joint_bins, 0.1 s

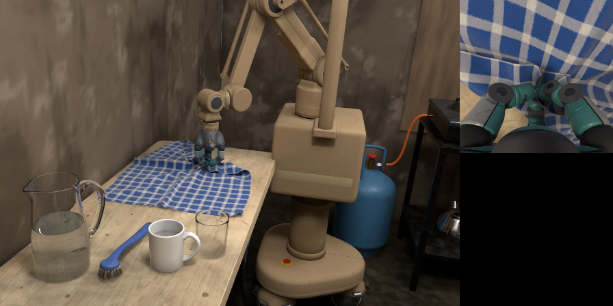R joints -48 48 159 0 90 58, 358 362 33, 0 0 -100, 99 -17 0, 5, tips 0 -13 114, 11 6 114, -11 7 114. Torso joints 64. Camera -14 1713 592, 20 -91 -35, -97 -23 4

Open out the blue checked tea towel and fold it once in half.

128 130 130 128 128 128 0 128 128 128 128 128 128 128 128 128 128
